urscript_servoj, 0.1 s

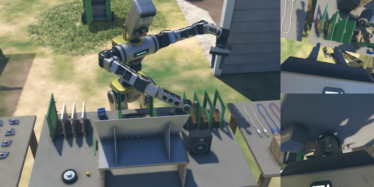R joints 82 -11 -122 38 -78 100 -13, 474 -76 50, -28 -50 -82, 87 -49 0, 25. L joints 122 75 -103 98 -66 85 -1, 442 343 328, 24 -35 -91, -45 -87 21, 45. Torso joints 481. Base. Camera 1482 -959 1334, -65 45 -61, 57 82 0
servoj([1.4343, -0.1845, -2.1252, 0.6627, -1.3664, 1.7368, -0.2242]) # right
rq_move(198) # right
servoj([2.1326, 1.3157, -1.7975, 1.7101, -1.1600, 1.4917, -0.0088]) # left
rq_move(150) # left
set_torso([0.481])
set_base([0.000, 0.000, 0.0000])

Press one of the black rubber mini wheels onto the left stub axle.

servoj([1.4303, -0.1859, -2.1281, 0.6582, -1.3685, 1.7401, -0.2367]) # right
rq_move(224) # right
set_base([0.000, 0.000, -0.0003])
